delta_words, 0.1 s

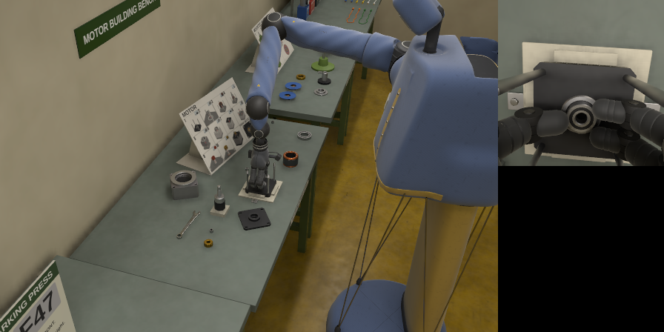R 47 1283 1761, 2 100 4, -31 5 -95, 21, tips 0 -23 158, 15 20 160, -15 20 160. Base. Camera 1319, 0 56 83, 100 0 0

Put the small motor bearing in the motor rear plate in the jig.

R up 1 close 15t500505498i500496499m500497499 B500500500
